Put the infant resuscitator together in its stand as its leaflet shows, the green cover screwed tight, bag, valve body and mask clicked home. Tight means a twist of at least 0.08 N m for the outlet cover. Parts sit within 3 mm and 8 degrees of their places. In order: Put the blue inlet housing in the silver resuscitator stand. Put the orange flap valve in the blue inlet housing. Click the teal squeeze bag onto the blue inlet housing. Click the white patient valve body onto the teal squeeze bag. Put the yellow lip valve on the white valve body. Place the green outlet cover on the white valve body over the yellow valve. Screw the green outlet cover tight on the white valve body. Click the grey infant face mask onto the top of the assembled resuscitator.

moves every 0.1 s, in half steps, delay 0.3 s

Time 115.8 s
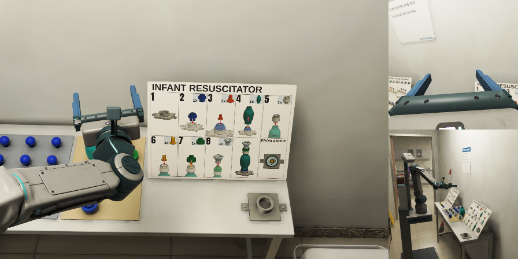C551 R455683422474507596597502525110e418632311

hold
R500496500
R500484500e500484500
R500468500e501466501
R500454500e500454500
R500444500e497456494
R500444500e495456493
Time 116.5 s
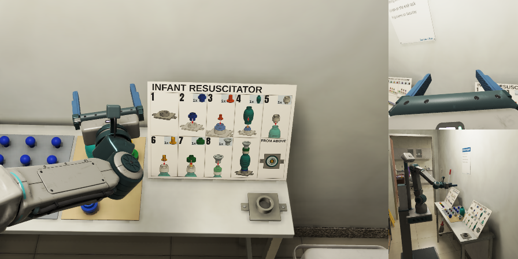C551 R455679422474507596597502526110e418629310

R500452500e499456499
R500460500e500456503
R500458500e501456501
R500456500e500456500
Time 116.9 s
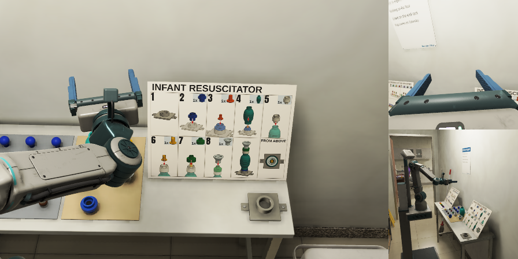C551 R455668422474507596597502526110e417620310

R500456500e500456500
R500460500e501456501
R500470500e505456507
Re505472507
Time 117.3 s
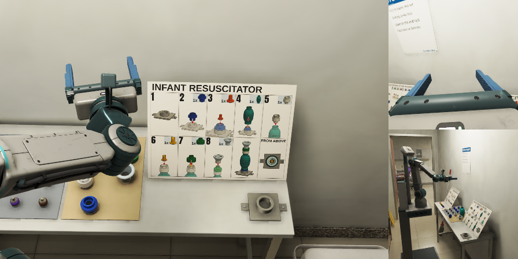C551 R455660422474507596597502525110e417611310

hold
hold
hold
hold
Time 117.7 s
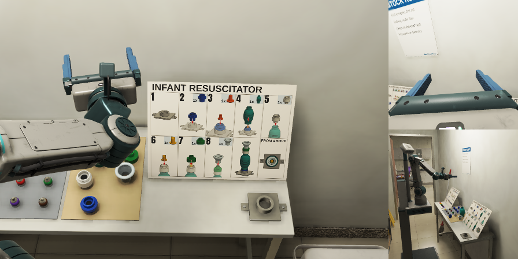C551 R455656422474508596597502525110e418605311

R497514503496498499464
R490534508491496495500
R482566516484492491500
R476590521475488488500
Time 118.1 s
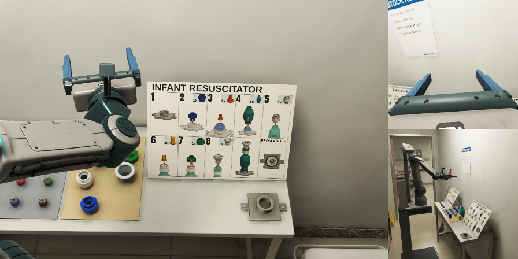C551 R455657422474508596597502526101e418605311

R471608523470486486500
R471612520469486483500
R472616516471486484500
R474616511471486484500
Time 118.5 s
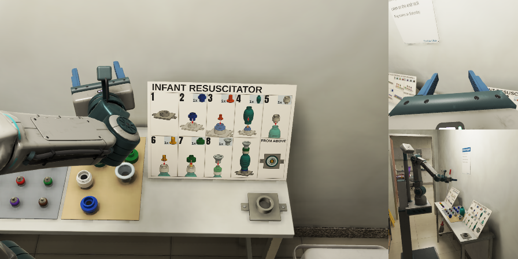C551 R450674426468525592594499533074e424604319

R475618507468486485500
R476616503468486485500
R479616497471486484500
R481618494471486484500
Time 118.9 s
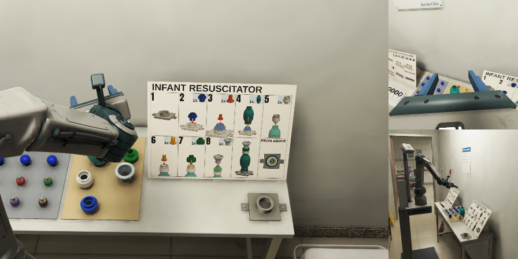C551 R445697428463546581590497543074e431605332

R481618491472488486500
R482616487472488486500
R485614481475490488500
R488612478480490490500
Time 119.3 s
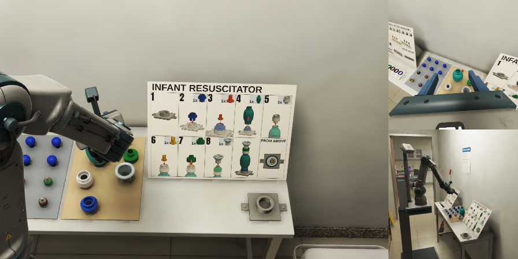C551 R440721427462565566585497552074e438608348

R487612475484492491500
R489610474487494494500
R490610469491496495500
R491608465494498497500
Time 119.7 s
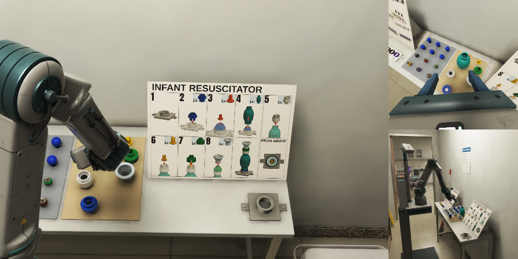C551 R437745423463576553581499559074e444616365

R493604464
R496594466499500499500
R496572475
R496548483
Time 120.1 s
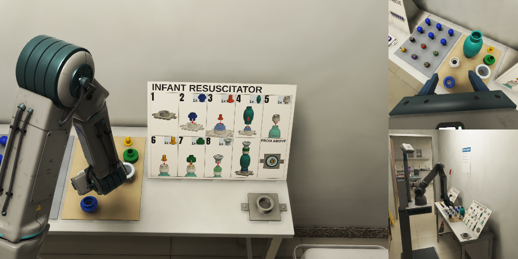C551 R435767416463579548580500560074e450632385

R498522490
hold
hold
hold
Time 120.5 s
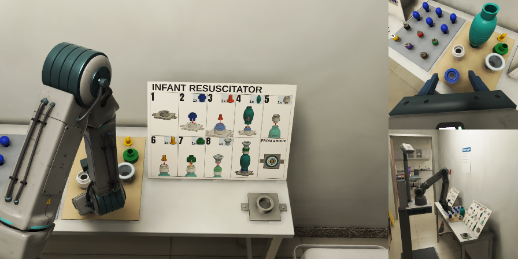C551 R435778412464580548580500560074e452643394

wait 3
R497512503
R492524506
R489538509
R486542509
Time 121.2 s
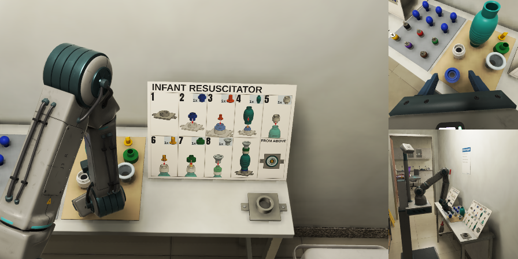C551 R435778412464580548580500560074e452643395

R486540509
R490530508
R494516503
R499506501
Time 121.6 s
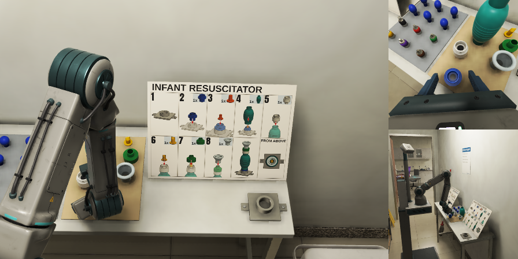C551 R432786414464580548580500560074e451652401

hold
hold
hold
R500500500500500500460
R500500500500500500460
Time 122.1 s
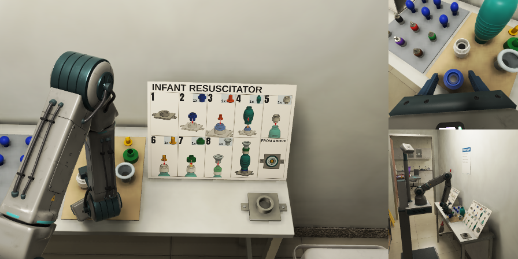C551 R431789414464580548580500560074e451655403

R500500500500500500460
R500500500500500500460
R500498500500500500490
R500498500500500500490
R501492499500500500490
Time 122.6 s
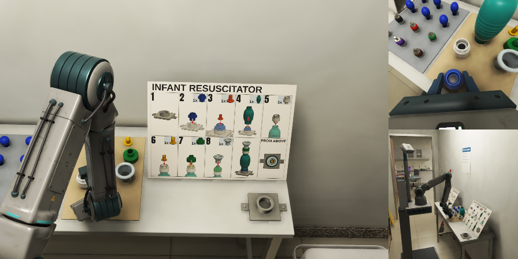C551 R431789414464580548580500560046e451655403

R506482500500502500500e508480485
R524476500500508500500
R551480500500520500500
R575486501500528500500
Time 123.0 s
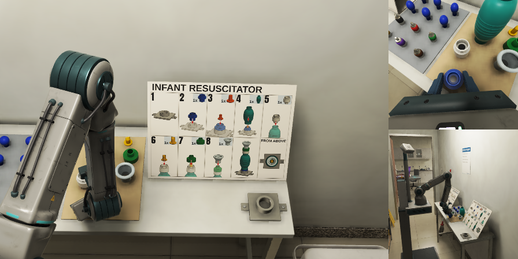C551 R432787414464580548580500559046e451653401

R585492502500534500500
R588494501500534500500
R584496500500532500500
R569496501500526500500
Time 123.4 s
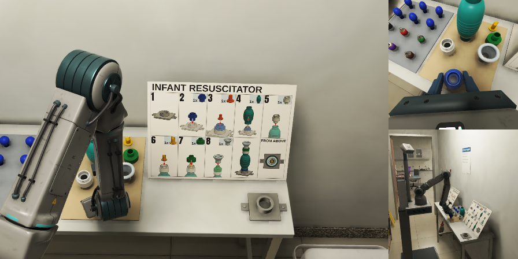C551 R445784415473580554589500545046e458649397

R550498502501520499500
R528498501501512499500
hold
hold
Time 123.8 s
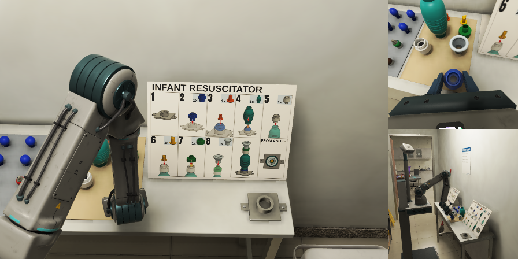C551 R459783415484580558596500527046e463649393

hold
R514498499500506500500
R533498500500512500500
R561496498500522500500
R582496499500532500500e530494476
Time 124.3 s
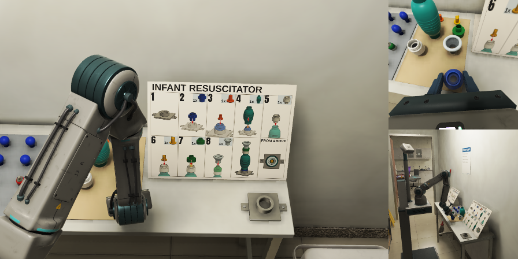C551 R460783415485580559597500525046e464648393

R598494499500538500500
R600494499500540500500
R602494501500540500500
R602494498500540500500
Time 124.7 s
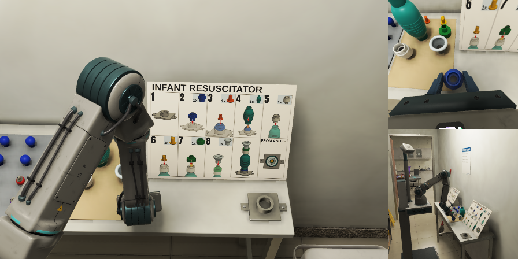C551 R474783415496580560600500507046e469648389

R605494498501540499500
R602494498501540499500
R600494497500540500500
R600494497500540500500
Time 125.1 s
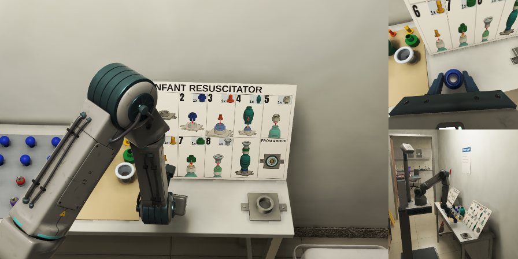C551 R495782415512580559598500479046e474647385

R602492495500540500500e519504488
R600494497499538499500e518506489
R600494497499538499500
R599494495501540499500e507516507
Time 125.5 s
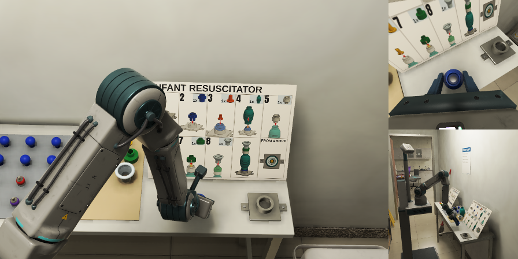C551 R515781414528580553588501453046e478648382

R598492497501540499500e497522521
R590492496501536499500e490524529
R569494498500528500500e489522527
R545494498499518499500e488516522
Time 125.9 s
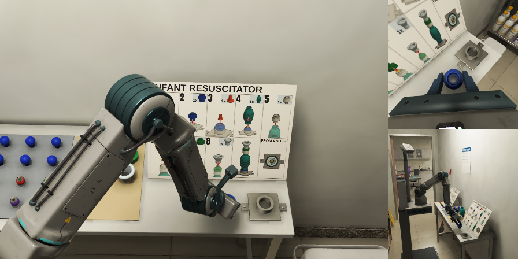C551 R536780413542580543572501430046e480650383

R523498499499510499500e492510515
Re496504507
hold
hold
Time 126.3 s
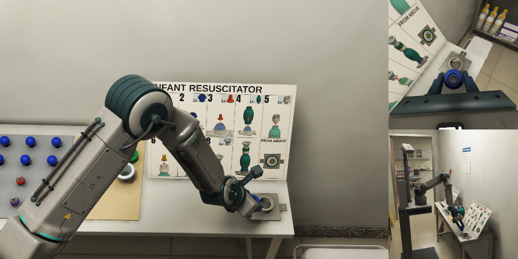C551 R549779413549580535558500419046e478654387

hold
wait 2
R519506512497500503500e510512498
R539514525497500506500e528522490
R553518531496500507500
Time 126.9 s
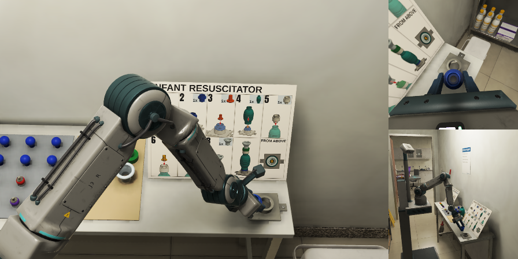C551 R549779413549580535558500418046e478654387

R551518527495500506500
R531516517
R512516508
R500516503
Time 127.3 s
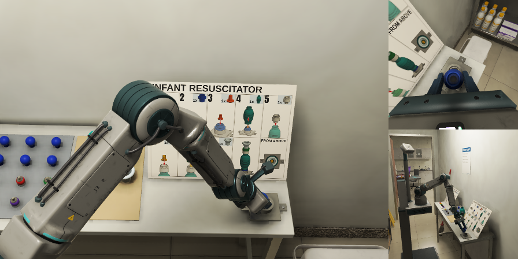C551 R557782418546583533558500418046e486659383

R499520501
R500522500
R500520500
R500512500
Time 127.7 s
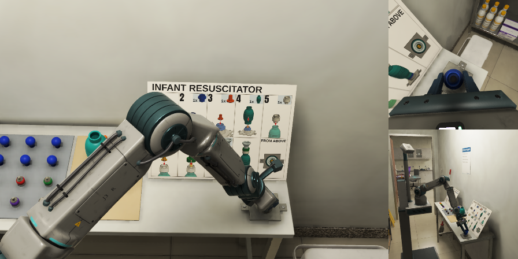C551 R560786420545583532558500418046e488663384

R500504500
hold
hold
R500502500500500500516
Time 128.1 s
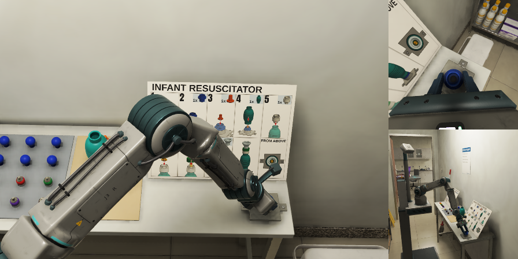C551 R560789420545583532558500418046e488665385

hold
hold
hold
R496492496
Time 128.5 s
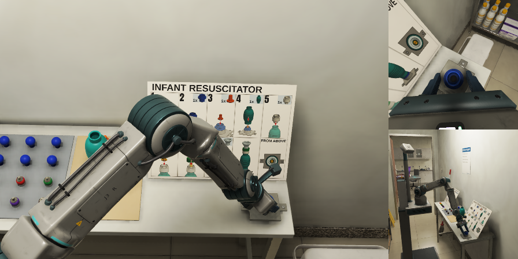C551 R560789420545583532558500418062e488665385

R488478492
R466460493500502500500
R436448499501504499500
R408446509503506494500e387454562
R396452516504510493500e353472582
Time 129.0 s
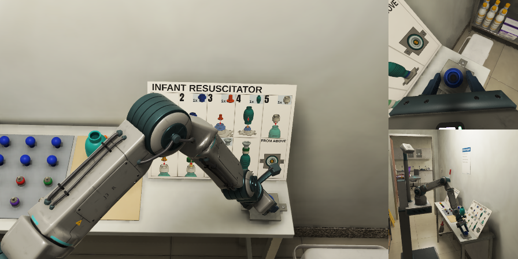C551 R558786419545583532558500418062e485661385

R388458522504512493500e333488583
R388460522504512493500e325498571
R388458522502512491500e321504554
R388460522502512491500e321508537
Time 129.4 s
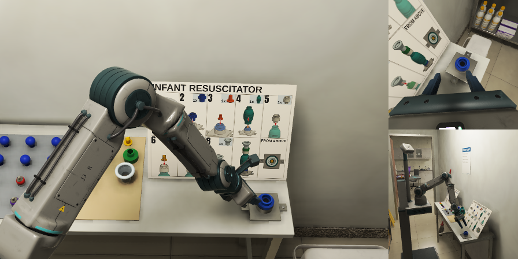C551 R540776420550581531553499415062e458654399

R386462524502512491500e321514519
R386464524504512493500e323516502
R385466528504512493500e331518484
R387468530502512491500e344516469
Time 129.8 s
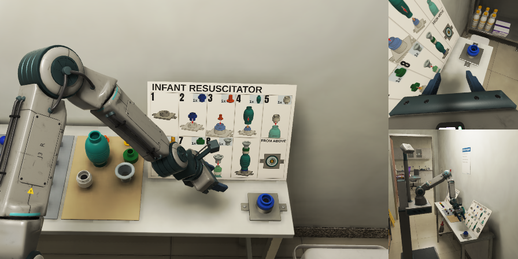C551 R518768424557578528547498412062e423654407

R388472534504512490500e361512457
R389474537504512490500e381504449
R390480538502512491500
R392482542502512491500e435480449
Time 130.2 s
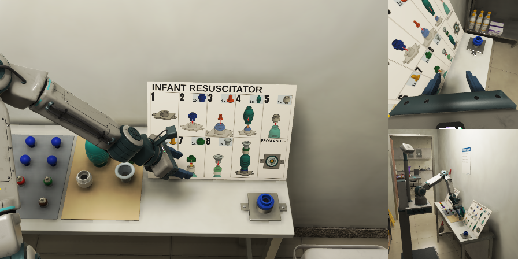C551 R495761430563573525539498408062e391657401

R392484545502512491500e461472457
R393486549505512491500e477474466
R393490549504512493500e490478478
R395494553502512491500e495490490
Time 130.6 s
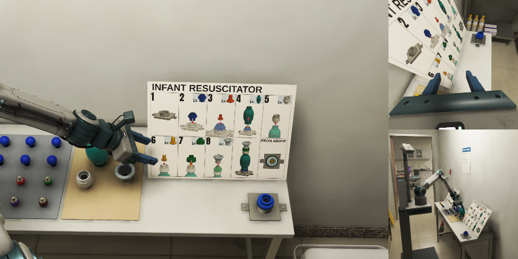C551 R472756438570569521531497405062e376653391

R396494555502512491500e501498501
R396496555502512491500e496514507
R395498556504512493500e496524513
R395504556504512493500e495536520
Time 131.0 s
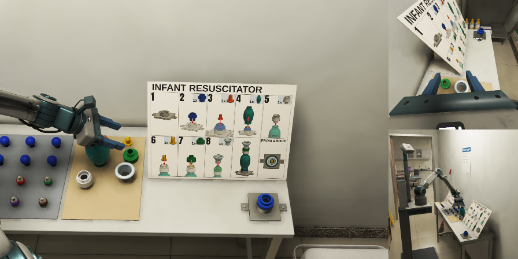C551 R450754448575564516523498403062e375651388

R404518558504510493500e500552533
R418544558502508491500e501576544
R440572554503506494500e500596548
R468594544501504496500e511602550
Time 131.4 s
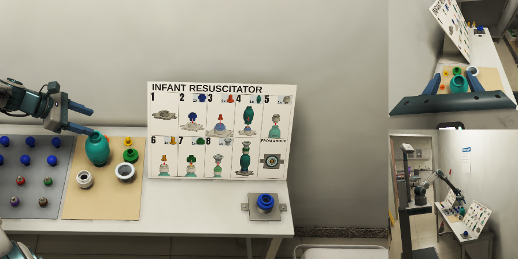C551 R429755460580559511514499401062e374658392

R490590532e516588542
R502570521
R503542511
hold
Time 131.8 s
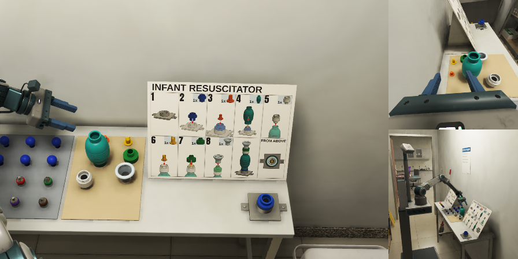C551 R418770469583556508510500400062e376677402

R501504501
hold
hold
hold
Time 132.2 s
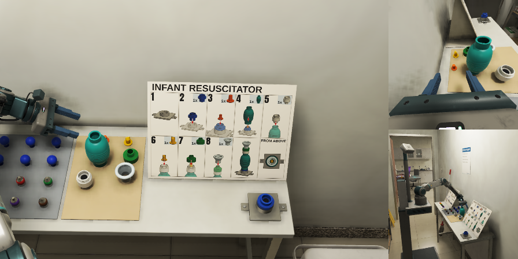C551 R419777471583556508510500400062e376682404

hold
hold
R500500500500500500468
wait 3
R508506500
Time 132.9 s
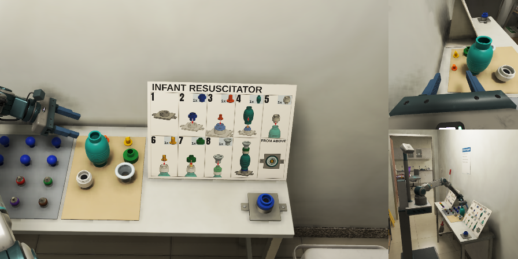C551 R419777471583556508510500401038e376682404

R523516502
R540528504
R555540504
R563544505
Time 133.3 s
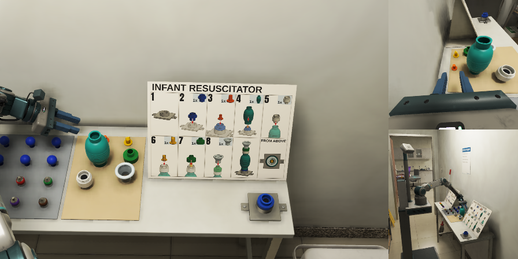C551 R420778471583556508510500401030e377683404

R563542505
R551536506
R541528505
R527520503
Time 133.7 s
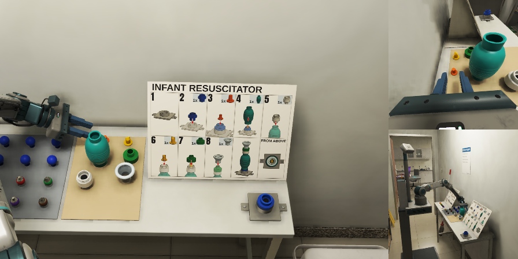C551 R431786472583556508510500400030e382689408

hold
hold
hold
hold
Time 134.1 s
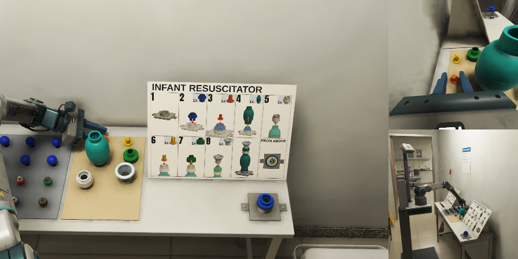C551 R438791473583556508510500400030e385692409

hold
R500500500500500500470
hold
hold
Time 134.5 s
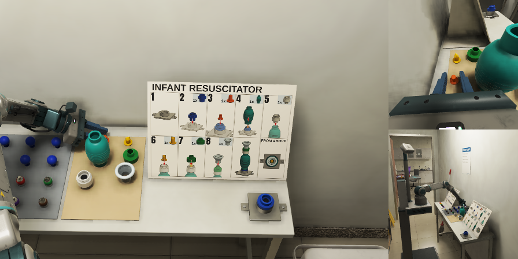C551 R438791473583556508510500401030e385692409

hold
R500492500
R499478499
R494450497
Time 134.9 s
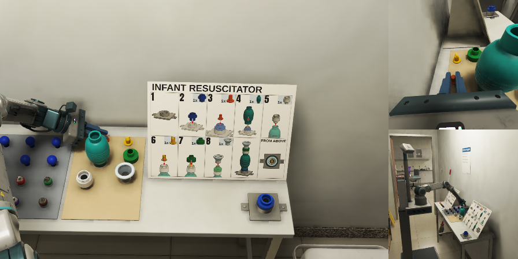C551 R438791473583556508510500401011e385692409

R484420494
R477400493e482420475
R476394491
R481410491
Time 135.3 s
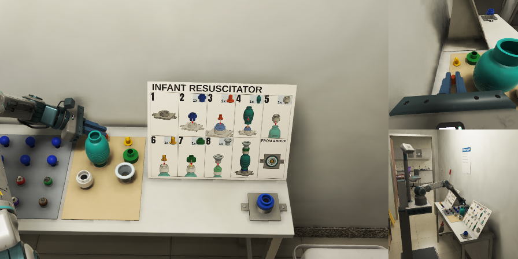C551 R437782473582556509510500401011e384683408

R490434491500502500500
R495464493
R497484497
R500496500
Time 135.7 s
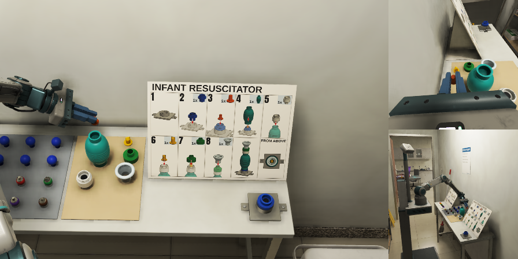C551 R433764471582556509510500401011e382669403

hold
hold
hold
R503486494
R509468484500502500500
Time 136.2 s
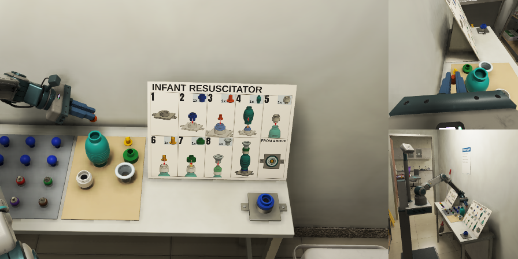C551 R432762471583556508510500400011e382667402

R531454460500504500500
R555452439500508500500
R576462426500510500500
R587472422500510500500
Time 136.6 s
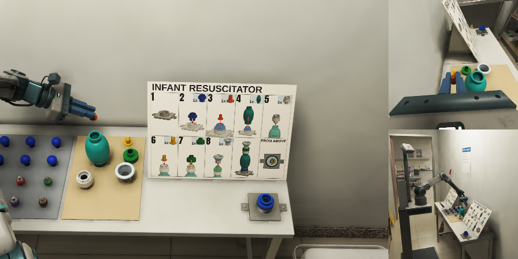C551 R435757467583556508509500400011e382661400

R591482421499510501500
R592484422499510501500e519464485
R596490427500510500500e521476492
R599496433499508499500e524486500
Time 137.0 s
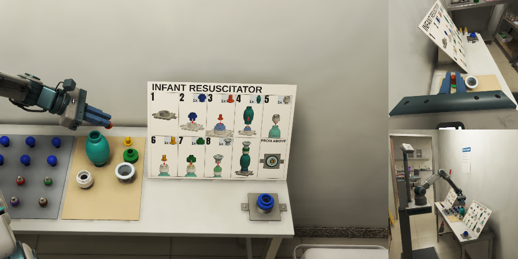C551 R451750452583556502503500400011e387649395

R603504440499508499500
R608510447500508500500
R610518456500508500500
R611526463500508500500
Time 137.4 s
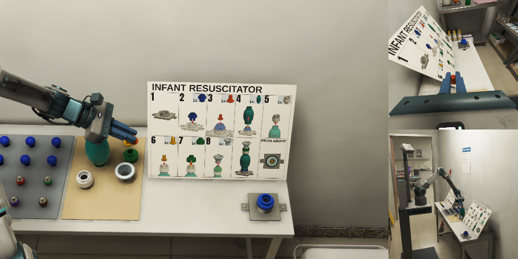C551 R471749438583556497497500400011e392646395

R610534471500506500500
R611536476500506500500
R609538481500506500500
R611540482500506500500
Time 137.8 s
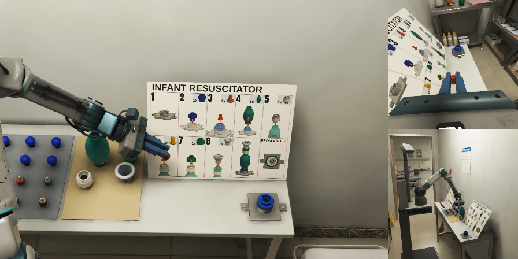C551 R494754430582556492491500400011e401652402

R609540481500504500500
R609538481501504499500
R610538483501504499500
R610540483500504500500
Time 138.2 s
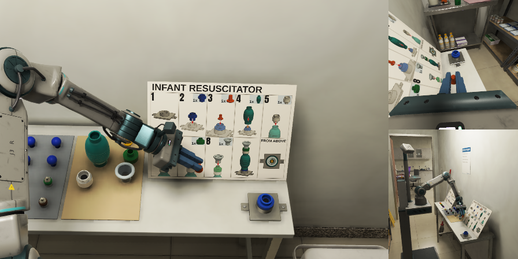C551 R516763426582556488486500401011e414663410

R608538482500504500500
R602536482500504500500
R579528488500504500500
R552518493
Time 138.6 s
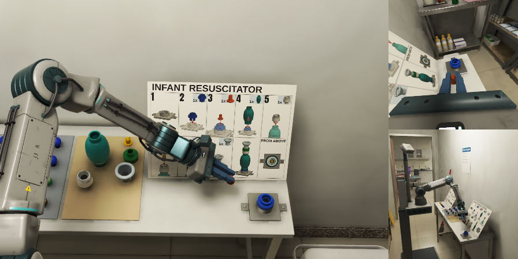C551 R539771422582556486483500402011e431674415

R524508497
R507502498
hold
hold
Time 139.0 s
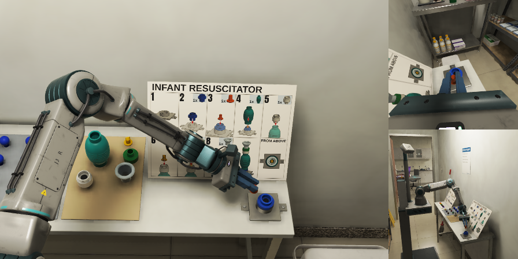C551 R551775420581556484481500402011e442679414

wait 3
R510488498
R518474495
R525468493
R522470493
